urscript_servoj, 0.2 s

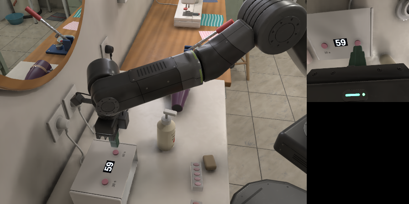R joints -68 62 41 0 78 23, 383 622 133, 0 0 -100, 71 -71 0, 0. Torso joints 456. Camera -81 803 703, 63 -43 -65, -57 -82 -1
servoj([-1.1852, 1.0761, 0.7120, -0.0002, 1.3530, 0.3990])
rq_move(255)
set_torso([0.456])

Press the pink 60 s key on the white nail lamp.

servoj([-1.1864, 1.0371, 0.6959, 0.0000, 1.4083, 0.4002])
rq_move(162)
